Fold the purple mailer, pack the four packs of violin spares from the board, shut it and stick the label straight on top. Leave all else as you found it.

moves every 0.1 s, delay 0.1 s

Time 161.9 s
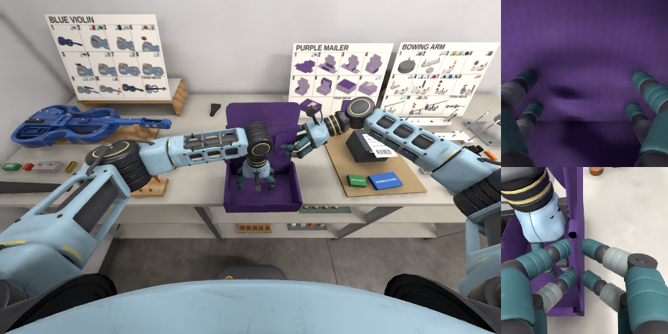C555 R529600341415552490496513599004t518483628i519503627m481503627r481486631e613566280 L506629323500600500400500497090t519553631i519447631m481447631r481553631e434571299 E500555

R510499491t500499500i500501500m500501500r500499500
R519499488t500497500i500504500m500503500r500496500 Lm500501500
R528498488t500500499i500501500m500499499r500499500 Li500501500m500501500
R535496490t500499500i500502500m500500499r500497500
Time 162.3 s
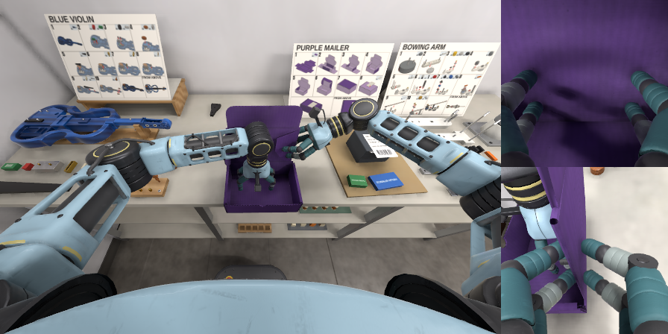C555 R532600339415552490496513599008t518481628i519505628m481507628r481485631e616565277 L507629323500600500400500497090t519553631i519446631m481446631r481553631e435571299 E500555

R539494493t500491501i500514501m500511500r500488500
R545488495t500478502i500530501m500526502r500480500e513487483
R548484498t500482502i500532500 Lt501498500
R537486500t500493501i500519501m500518502
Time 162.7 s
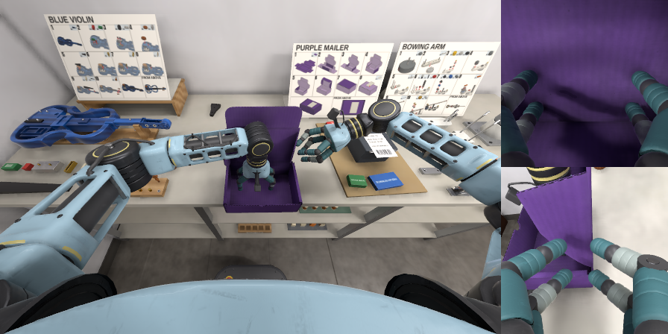C555 R544598336415552490496512599030t518472630i519518630m481516629r481475631e620563271 L506629323500600500400500497090t518553631i519447631m481447631r481553631e434571299 E500555

R520491500i500506501m500509501
Rm500505500 Lr500499500
Rm500503500
Li500501501
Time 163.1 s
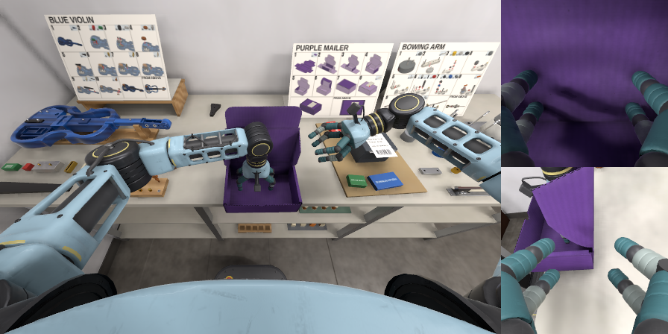C555 R553595336415552490496512599056t518464631i519536631m481534631r481465631e622560269 L506630323500600500400500497091t519553631i519447631m481447631r481553631e434571299 E500555

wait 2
Lm500501501
R500501500 Lr500499501
hold
Lt500498501
R499500501
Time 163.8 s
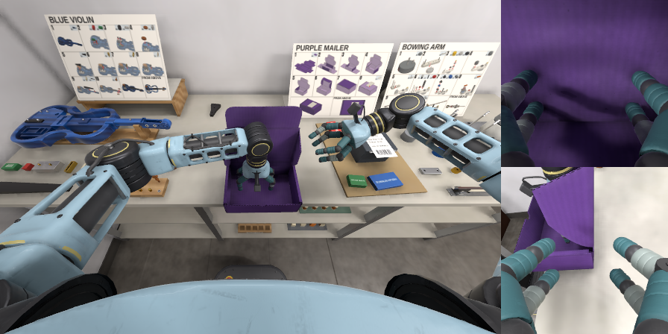C555 R554595336415552490496513599055t518464631i519536631m481535631r481464631e622560269 L506630323500600500400500497091t519553631i519447631m481447631r481553631e434571299 E500555

hold
hold
R499500500
R503500488 L501507499504500500500
R510499468 L507503499512500500500
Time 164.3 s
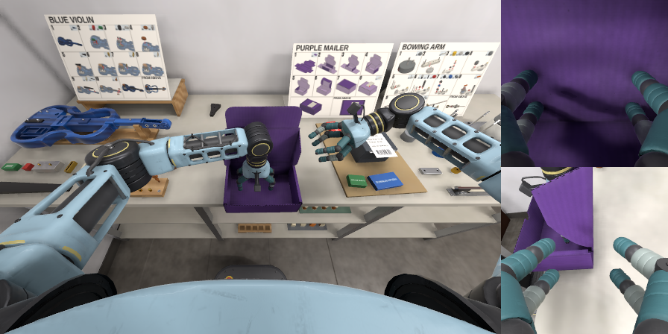C555 R554595337415552490496513599055t518464631i519536631m481535631r481464631e622561269 L506630323500600500400500497090t519553631i519447631m481447631r481553631e434571299 E500555

R513498458506495496500 L512499500518501500500
R509496463516484490500 L515497503520501500500t500496501m500499500
R503495475525473485500i500499500m500499500r500501500 L513498506517500500500i500499501r500501500
R497494486531466481500 L508500510t500496500i500498500
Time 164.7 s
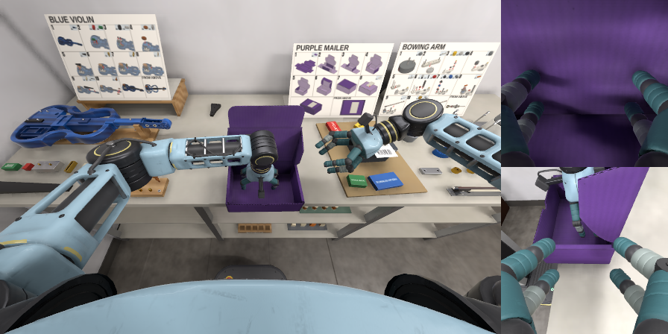C555 R557594325419558488488503599055t518464631i519536631m481535631r481464631e627557260 L510628324500598517400500498088t519553631i519449631m481447632r481552632e435571299 E500555

R493494491533464480500t500503500i500496500m500496500r500504500 L502501515
R491493492534463479500t500506500i500490499m500490499r500510499 L499502520t500498500i500503500m500503500r500497500
R491492492535463479500t500502500i500497500m500497500r500503500 L498502524t500495501i500510501m500510501r500490501
R491493492535463479500t500499500i500502500m500502500r500498500 L499502526501500500500t500496501i500508501m500508501r500492501
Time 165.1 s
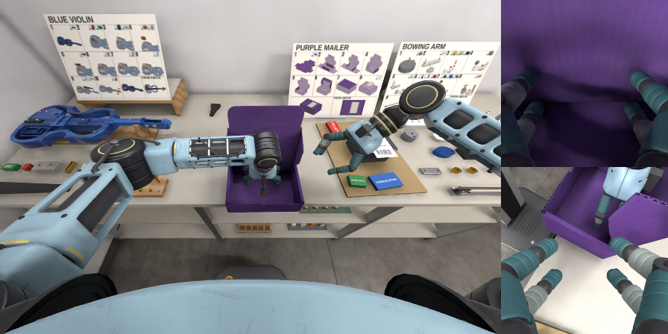C555 R556593322440579486448475582046t518468631i519530631m481530631r481470631e626556262 L511628329499597523400500498088t519551631i519447631m481448632r481552632e437570299 E500555

R492493490532462479500t500498500i500504500r500496500 L499502527t500498500i500505500m500504500r500496500e507495502
R494493485526459478500m500503500r500497500 L499502527t500499500i500503500m500499500r500501500
R496493480520456477500r500499500e495494514 L498502528i500501500m500498499
R497494476517455476500e494493515 L498502528t500501500m500497499r500502499
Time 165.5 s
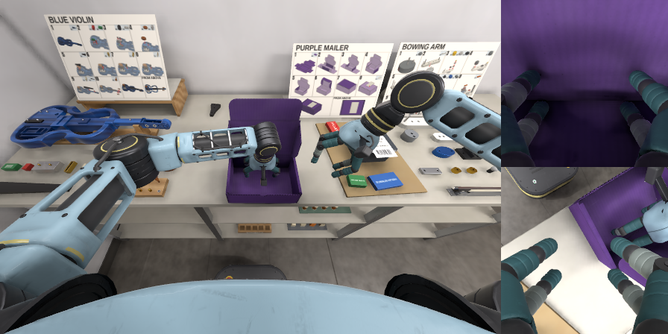C555 R555591318464593496414469540050t518467631i519533631m481533631r481467631e625554265 L511628337499597523400500498085t519551631i519449631m481453632r481548632e439568300 E500555

R498495479513462479500 L498494518t500492501i500513501m500509500r500490500
R499497486508476487500 L498480500t500483500i500528499m500524499r500476498
L497466482500500499500t500473498i500542494m500539494r500461494
L493457467498500498500t500472494i500540488m500539489r500462489
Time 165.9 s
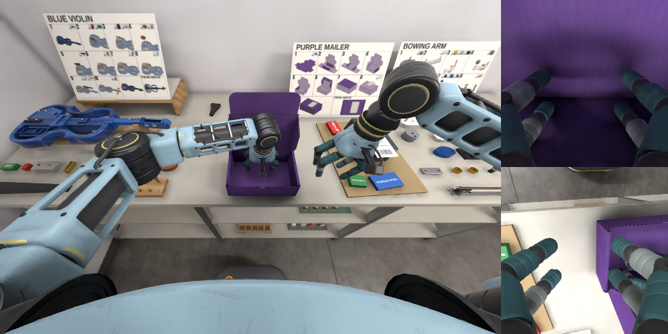C555 R555589312485599500401485500051t518467631i519533631m481533631r481467631e623552268 L511625341500597524400500498059t519540632i519465632m481465632r481535632e441567300 E500555

R499499497 L487454459495500497500t500500499i500493500m500494500r500506500
L481455454492501496500t500509501e468487498
L476456453490501495500t500511503i500477506m500479505r500521505e465487496
L472457453489501494500m500490501
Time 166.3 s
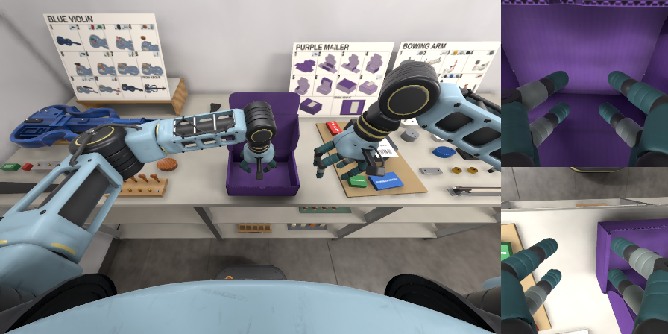C555 R555589312486599500401486498051t518467631i519533631m481533631r481467631e623552268 L507610329504598519400504498044t519532630i519473630m481472631r481528630e433563300 E500555

L464461458490501494500i500497500
L452467466491501496500
L438474476493501497500
L428480484494500498500
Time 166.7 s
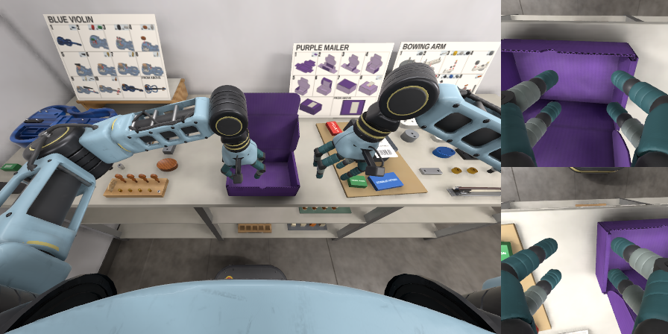C555 R555590312485599500401485498051t518467631i519533631m481533631r481467631e623552268 L496598316511599510401511499050t519533631i519467631m481467631r481533631e419560297 E500555

R499499499500500499500 L421484489494500499500
L418485491494500500500
L417486492495500500500
R499500499 L417486492495500500500
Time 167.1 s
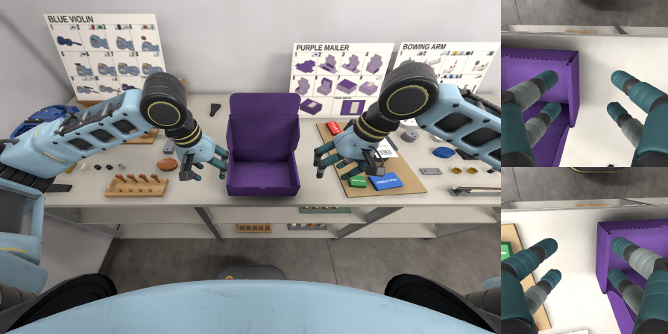C555 R555590312486599500401486498051t518467631i519533631m481533631r481467631e624552268 L471593312513599504401513498050t519533631i519467631m481467631r481533631e398558284 E500555

L431488493496500500500
L456492495
hold
hold
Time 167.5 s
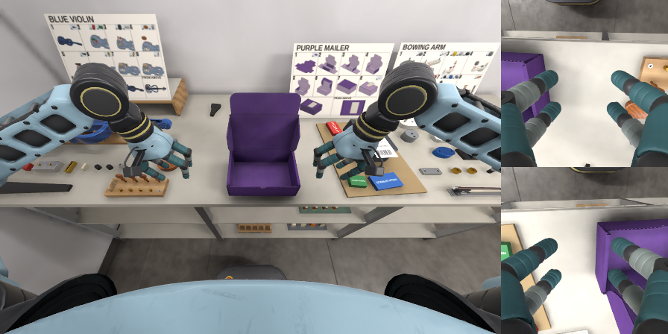C555 R555590312486599500401486498051t518467631i519533631m481533631r481467631e624552269 L452590310514599501401514498050t519533631i519467631m481467631r481533631e385555266 E500555

L499499499
hold
hold
hold
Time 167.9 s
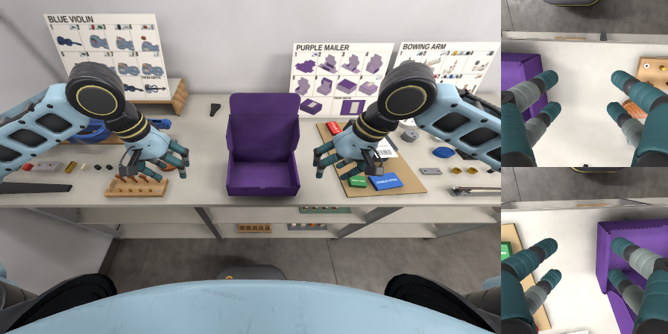C555 R555590312486599500401486498051t518467631i519533631m481533631r481467631e623552269 L450589309513599500401513498050t519533631i519467631m481467631r481533631e384555265 E500555

R500499498 L499500498
R501499497 L499500498
hold
hold
hold
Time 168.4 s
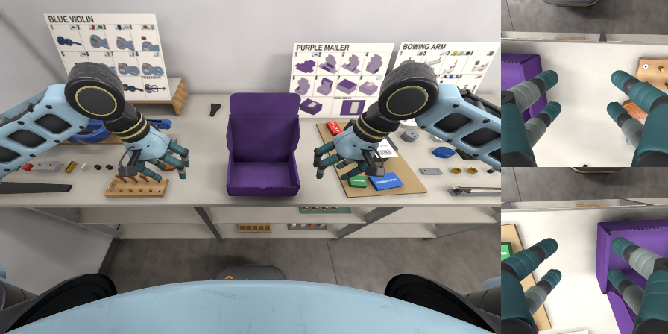C555 R555590311486599500401486498051t518467631i519533631m481533631r481467631e624552268 L450589309513599500401513498050t519533631i519467631m481467631r481533631e384555265 E500555

hold
R516506505502484499500t500499500i500501500m500501500r500499500
R532512510504467497500t500497500i500503500m500503500r500497500
R546518514505454496500
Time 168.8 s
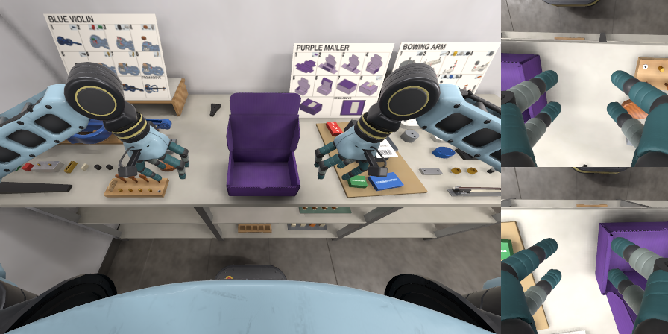C555 R558590312487599500401487490051t518466631i519534631m481534631r481467631e624552268 L450590309513599500401513498050t519533631i519467631m481467631r481533631e384555265 E500555

R551519516505450495500t500496500i500504500m500504500r500496500
R552520516505449495500
R552520516505448494500t500497500i500504500m500504500r500496500
R552520516504448494500
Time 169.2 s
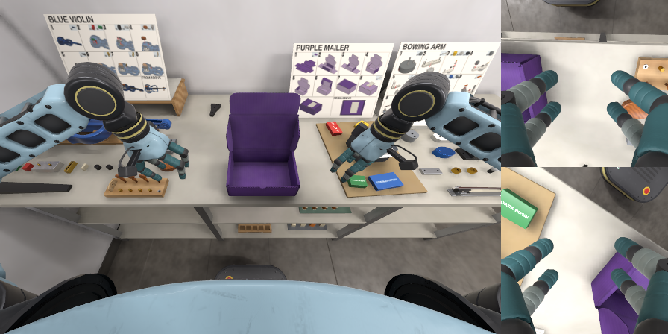C555 R573597318491600499421492439059t518462631i519537631m481537631r481463631e627552261 L450589309513599500401513498050t519533631i519467631m481467631r481533631e383555265 E500555

R552520516503448494500t500497500i500504500m500504500r500496500
R552520516503448494500
R549519515502450495500
R536513510502464496500
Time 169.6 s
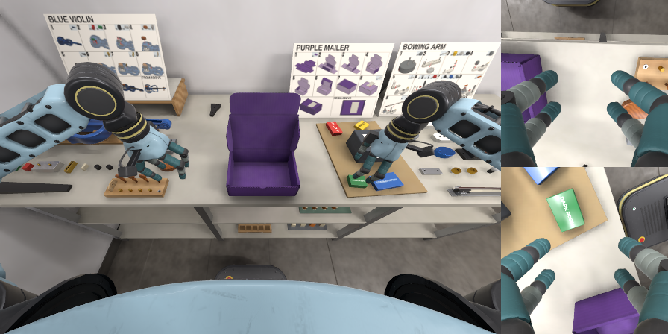C555 R590603324497600499468498405065t518459631i519541631m481541631r481459631e628553257 L450589309513599500401513498050t519533631i519467631m481467631r481533631e383555265 E500555

R520507505501480497500
R507502501
hold
hold
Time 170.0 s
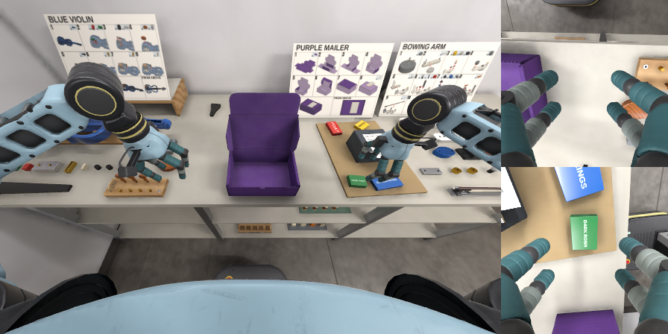C555 R597606326500600500492500400066t518459631i519541631m481541631r481459631e628553256 L450589309513599500401513498050t519533631i519467631m481467631r481533631e383555265 E500555

hold
hold
R500517499
R500535499
R500547498
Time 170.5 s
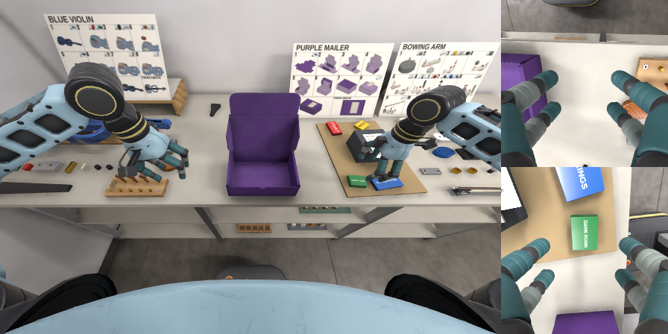C555 R597607326500600500492500400066t518459631i519541631m481541631r481459631e628553256 L450589309513599500401513498050t519533631i519467631m481467631r481533631e383555265 E500555

R500548498
R500541498
R500532498
R500520499
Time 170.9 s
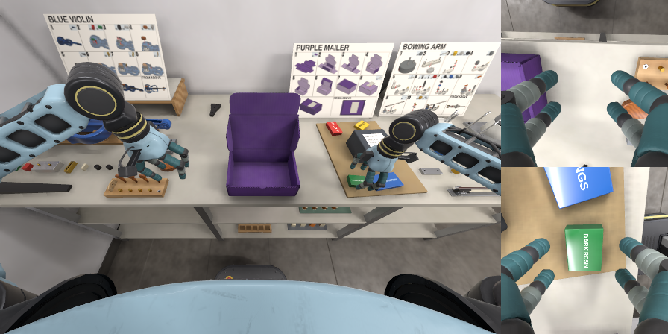C555 R597622326500600499492499400066t518459631i519541631m481541631r481459631e628556257 L450589309513599500401513498050t519533631i519467631m481467631r481533631e383555265 E500555

hold
hold
Rt500507500i500494500m500494500r500507500
Rt500513500i500488500m500488500r500513500
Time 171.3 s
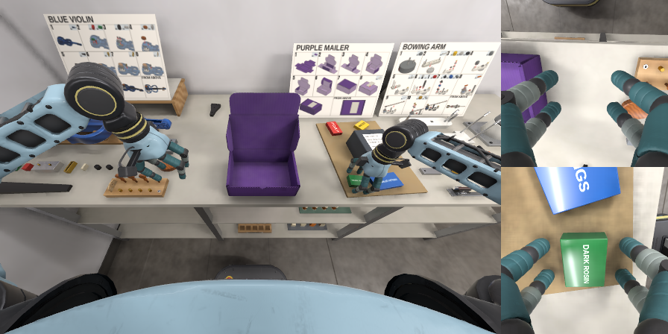C555 R597627326500600500492500400066t518459631i519541631m481541631r481459631e628558257 L450589309513599500401513498050t519533631i519467631m481467631r481533631e383555265 E500555

Ri500488500m500488500
Rt500512500i500488500m500488500r500512500
Rt500505500i500488500m500488500r500511500
Rt500504500i500495500m500495500r500505500
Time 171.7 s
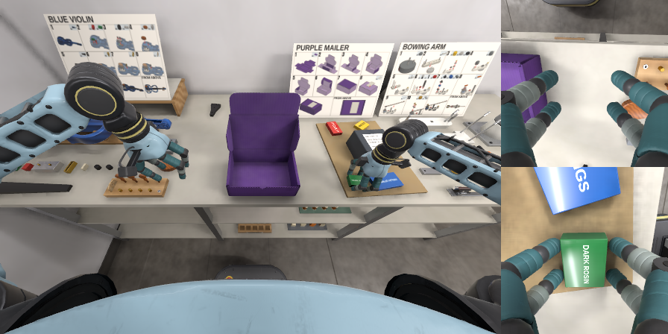C555 R597627326500600500492500400042t518472631i519530631m481530631r481471631e628558257 L450589309513599500401513498050t519533631i519467631m481467631r481533631e383555265 E500555

R499498499i500496499
R499494499t500509498i500488497m500488497r500512497
R499486499t500514496i500479493m500479493r500521493
R500473499t500516495i500476492m500476492r500524492
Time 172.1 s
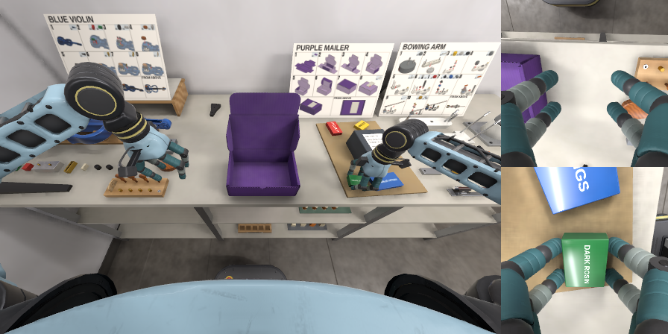C555 R597627326500600500492500400038t518474631i519528631m481528631r481473631e628558257 L450589309513599500401513498050t519533631i519467631m481467631r481533631e383555265 E500555

R500461499m500477492
R500453499r500522492
R500453499
R499465499
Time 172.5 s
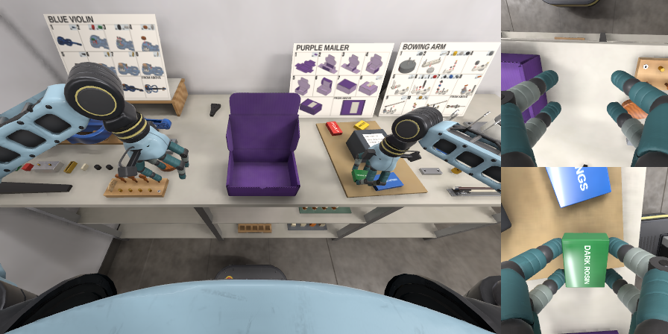C555 R597617326500600500492500400036t518475631i519527631m481527631r481474631e628555256 L450589309513599500401513498050t519533631i519467631m481467631r481533631e383555265 E500555

R499480499
hold
hold
hold
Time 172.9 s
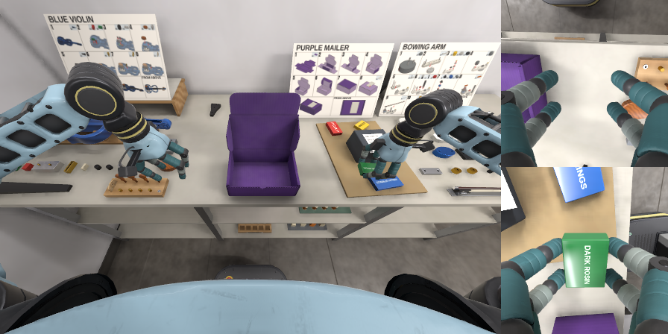C555 R597608326500600500492500400036t518475631i519527631m481527631r481474631e628554256 L450589309513599500401513498050t519533631i519467631m481467631r481533631e383555265 E500555

hold
R483494497500516500500e499497506
R467489495500533500500
R453487493500545500500
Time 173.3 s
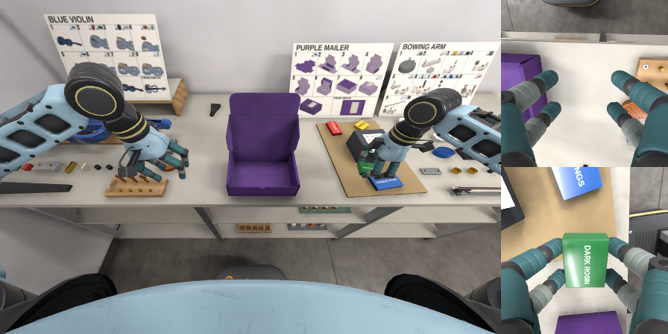C555 R596608326500600500488500401036t518475631i519527631m481527631r481474631e628554256 L450589309513599500401513498050t519533631i519467631m481467631r481533631e383555265 E500555

R448489493500550500500
R447495492500551500500
R447500493500552500500
R448502492500552501500
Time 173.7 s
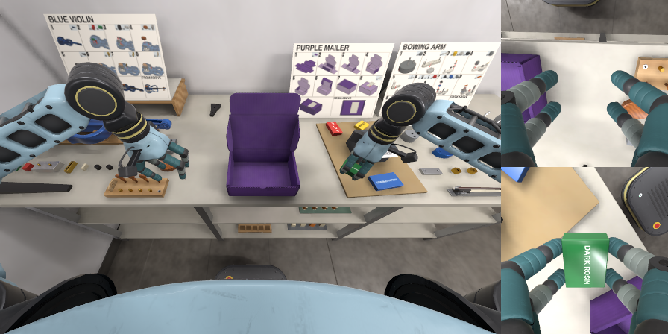C555 R579604324501600500434501425036t518475631i519527631m481527631r481474631e626554263 L450590309513599500401513498050t519533631i519467631m481467631r481533631e384555265 E500555

R447502492500552501500
R446499493500552501500
R444498493500549501500e477508535
R437498496500536501500e468508542
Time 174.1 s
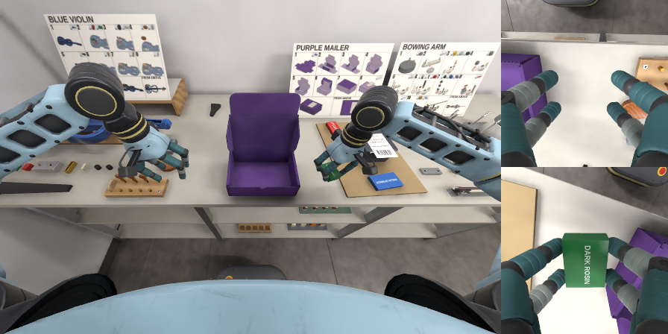C555 R561605321501600500404501473036t518475631i519527631m481527631r481474631e621558272 L450590309513599500401513498050t519533631i519467631m481467631r481533631e384555265 E500555

R430499498e460509546
R424500500500508500500e451510549
R421501503e443508548
R424502509
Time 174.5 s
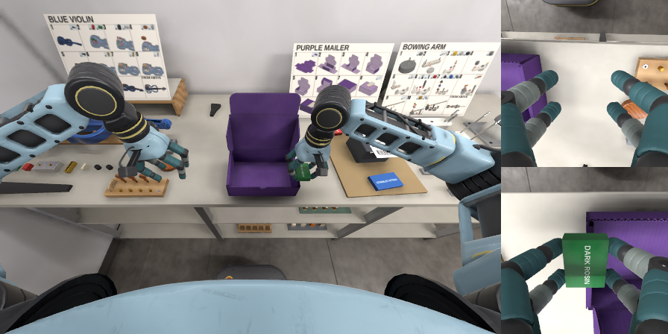C555 R542605320501600500400501497036t518475631i519527631m481527631r481474631e609561286 L450590309513599500401513498050t519533631i519467631m481467631r481533631e384555265 E500555

R430504515
R435506522501500501500
R440509524
R450517522
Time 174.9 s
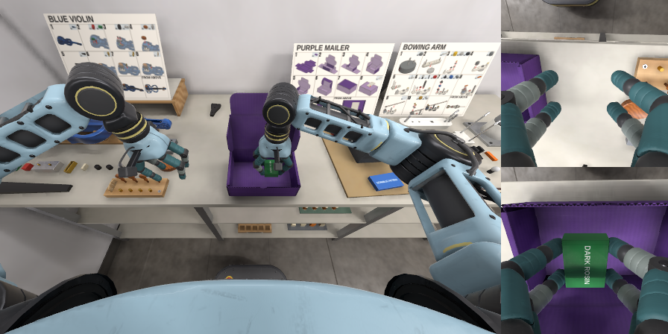C555 R516606325501600499400501498036t518475631i519527631m481527631r481474631e589562299 L450590309513599500401513498050t519533631i519467631m481467631r481533631e384555265 E500555

R463527517
R478540510
R491548505
R498545502
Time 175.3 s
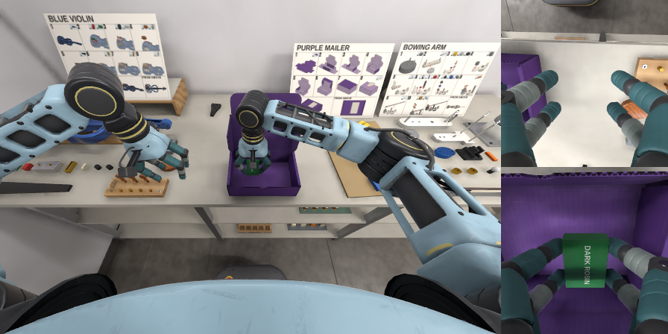C555 R504615330501600499400501498036t518475631i519527631m481527631r481475631e575565302 L450590309513599500401513498050t519533631i519467631m481467631r481533631e384554264 E500555

R502536500
R502525500
R502517499t500511497i500482495m500482495r500517495
Rt500504499i500494499m500494499r500506499
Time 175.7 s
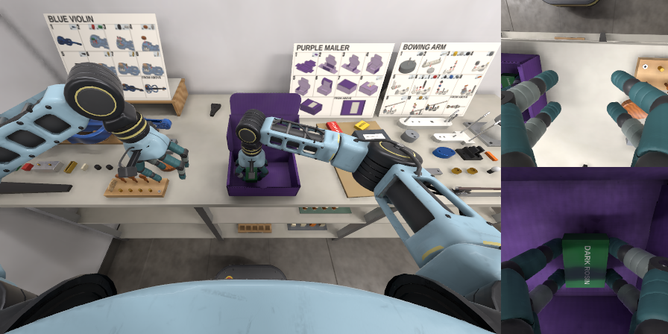C555 R503627331501600500400501498036t518475631i519527631m481527631r481474631e573571301 L450590309513599500401513498050t519533631i519467631m481467631r481533631e384554264 E500555

Rt500499500i500501500m500501500r500499500
Rt500497500i500503500m500503500r500497500
Rt500495500i500505500m500505500r500495500
R501500499t500492500i500507500m500507500r500492500
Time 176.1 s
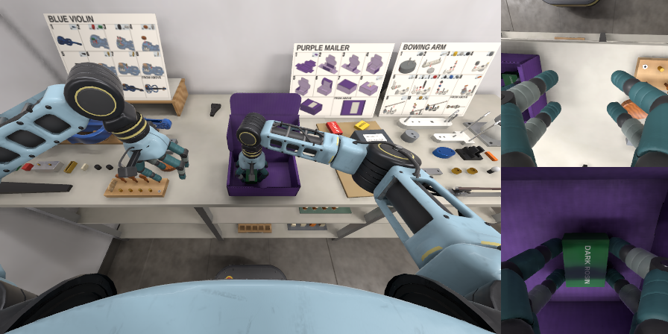C555 R503629331500600500400500498041t518472631i519530631m481529631r481472631e573572300 L450590309513599500401513498050t519533631i519467631m481467631r481533631e384554264 E500555

Ri500504500m500505500r500494500
Rt500496500
Rr500499500
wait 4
R502499500
hold
hold
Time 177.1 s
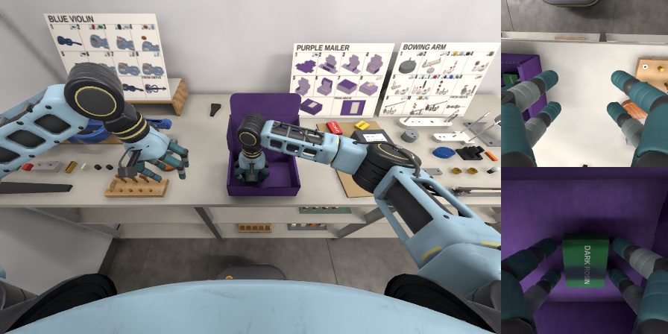C555 R503629331500600500400500498052t518466631i519534631m481535631r481466631e573572300 L450590309513599500401513498050t519533631i519467631m481467631r481533631e384554264 E500555

hold
R501481499e502490503
R501462498e503482505
R503448497e504478506
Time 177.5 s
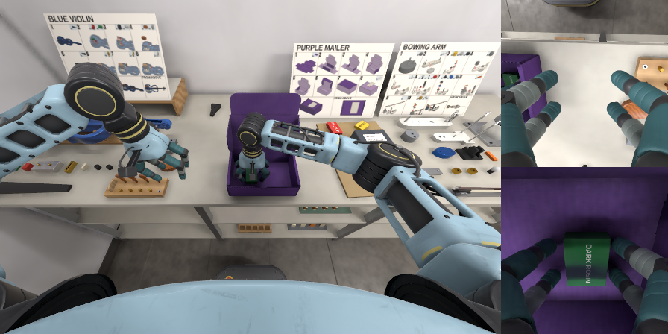C555 R503629331500600500400500498052t518466631i519534631m481535631r481466631e574571300 L450590309513599500401513498050t519533631i519467631m481467631r481533631e384555264 E500555

R507446494e509478504
R525457486
R546469478
R565481475
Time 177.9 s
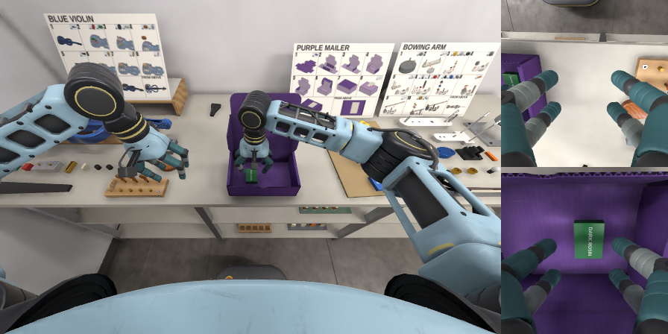C555 R506612330500600501400500498052t518466631i519534631m481535631r481466631e577564302 L450590309514599500401514498050t519533631i519467631m481467631r481533631e384554264 E500555

R577488477 L502499499500500500500
R584492484
R587495491t500498500i500502500m500502500r500498500
R588496495
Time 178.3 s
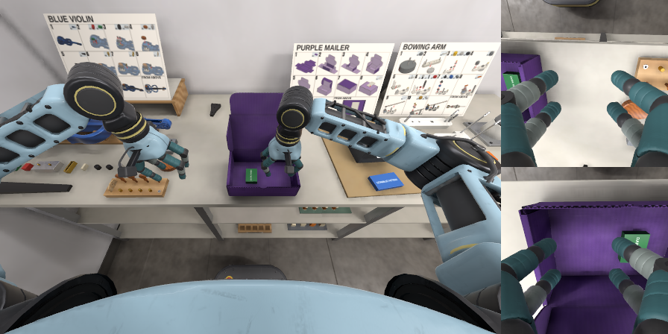C555 R528606323499600501400499498052t518466631i519534631m481535631r481466631e598563294 L450589309514599500401514498050t519533631i519467631m481467631r481533631e384554264 E500555

R587497497499499499500t500494501i500506500m500506500r500494500e553486448
R585498497499497499500t500494500i500507500m500506500r500493500e546483447
R582499497499496499500t500495500
R580500496499495499500t500492500i500509500m500509500r500491500
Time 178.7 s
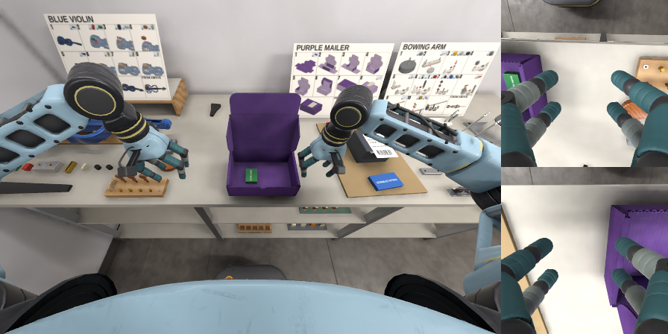C555 R556605323499600501400499497062t518461631i519539631m481539631r481462631e617559277 L450590309514599500401514498050t519533631i519467631m481467631r481533631e383555264 E500555

R578501496500494499500t500495500i500506500m500506500r500494500
R578501496500494499500t500489500i500511500m500511500r500489500
R578500497500494499500t500495500i500506500m500506500r500494500
R581500496500494499500t500488500i500513500m500513500r500487500
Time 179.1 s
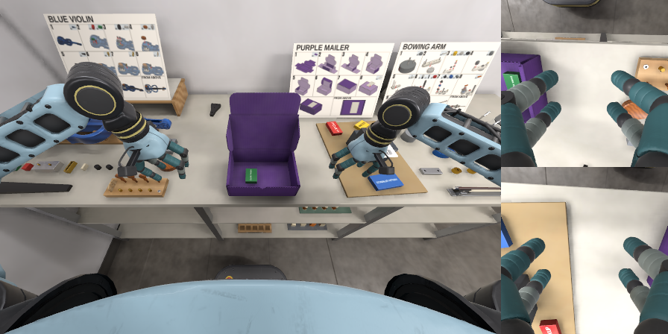C555 R581606323499600500400499490077t518453631i519547631m481547631r481454631e627554261 L450589309514599500401514498050t519533631i519467631m481467631r481533631e383555265 E500555

R583500497500494499500t500495500i500506500m500506500r500494500
R587500496500494499500t500488501i500514500m500514500r500485500
R585500496500494499500t500490500
R563500497
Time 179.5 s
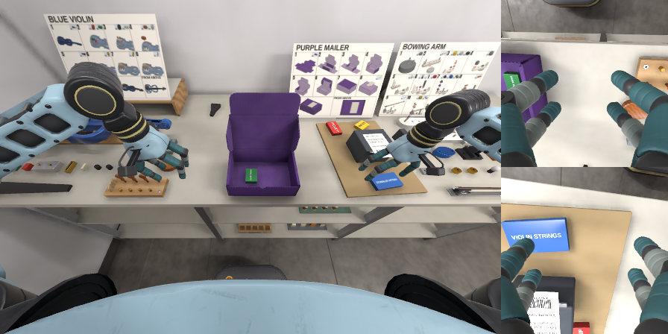C555 R608606323499600500401499483099t518442632i519558632m481557632r481443632e630550249 L450589309514599500401514498050t519533631i519467631m481467631r481533631e383555265 E500555

R535500497m500504499
hold
R502499499
hold
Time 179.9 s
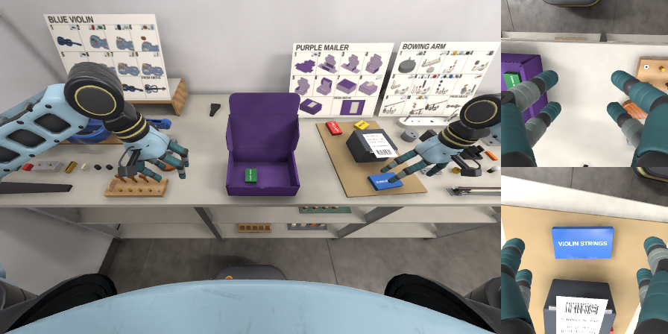C555 R624606323499600500402499480112t518434631i519566631m481566631r481434631e630549246 L450589309514599500401514498050t519533631i519467631m481467631r481533631e383555265 E500555

hold
hold
hold
R498499499
hold
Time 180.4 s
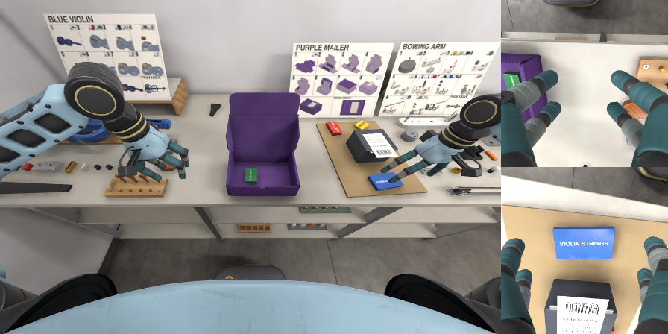C555 R624606323500600500402500480112t518434631i519566631m481566631r481433631e631549246 L450589309514599500401514498050t519533631i519467631m481467631r481533631e383555265 E500555

hold
hold
hold
R500517500
R501535500
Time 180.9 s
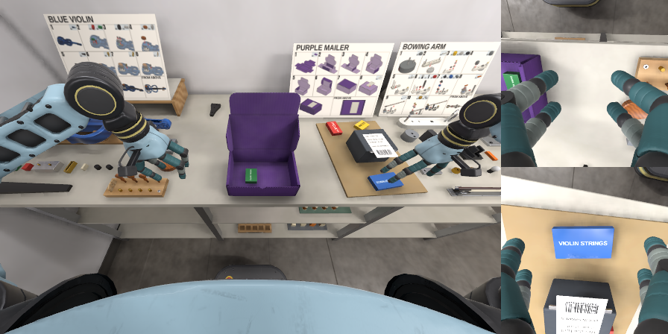C555 R624606323500600500402500480112t518434631i519566631m481566631r481433631e631549246 L450589309514599500401514498050t519533631i519467631m481467631r481533631e383555265 E500555

R501548500
R500549499
R499541499
R499532498
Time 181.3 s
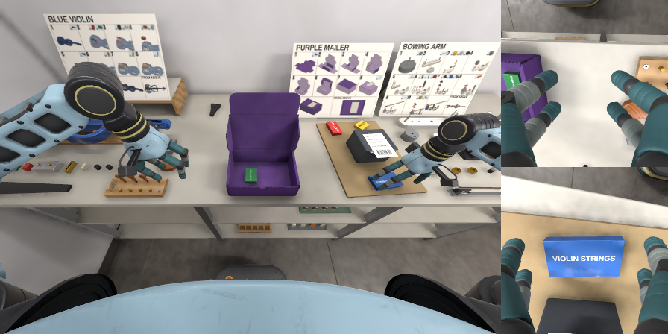C555 R624619323500600499402500480112t518434631i519566631m481566631r481433631e630551248 L450589309514599500401514498050t519533631i519467631m481467631r481533631e383555265 E500555

R499519499
hold
hold
Rt500506500i500494500m500493500r500506500
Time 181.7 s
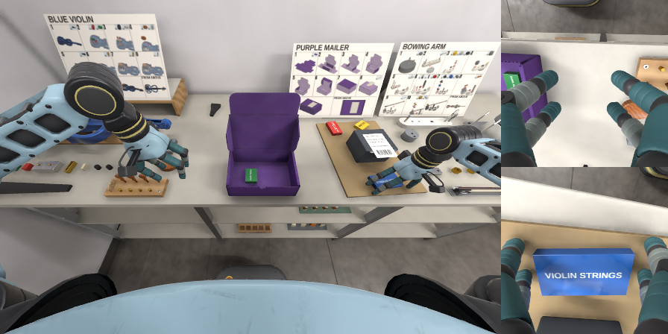C555 R624627323500600500402500480112t518434631i519566631m481566631r481433631e630553249 L450589309514599500401514498050t519533631i519467631m481467631r481533631e383555265 E500555

Rt500512500i500488500m500487501r500512500
Rm500488500
Rt500510499i500490499m500489499r500510499
Rt500499500i500500501m500499500r500501500
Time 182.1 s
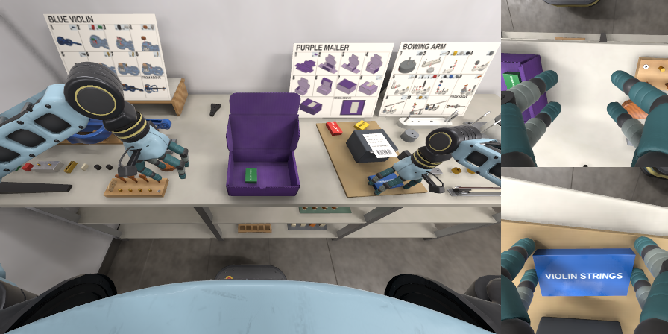C555 R624627323500600500402500480094t518445631i519555632m481556631r481443631e630553249 L450589309514599500401514498050t519533631i519467631m481467631r481533631e383555265 E500555

Rt500503501i500494502m500491503r500509503
Rt500508502i500485503m500481504r500519504
Rt500514502i500477502m500474503r500526503
hold
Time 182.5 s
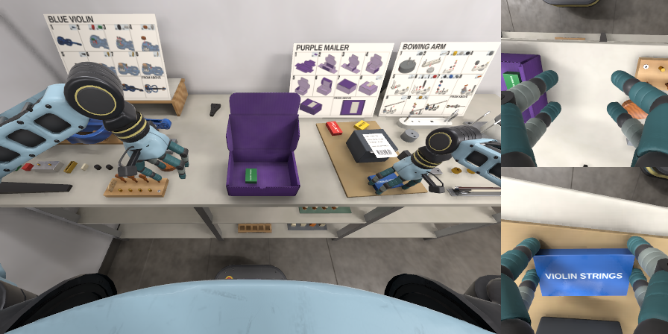C555 R624627323500600500402500480079t518451633i519547634m481555632r481444632e630553249 L450589309514599500401514498050t519533631i519467631m481467631r481533631e383555265 E500555

hold
R501500499m500476501
R501495499
R501487499
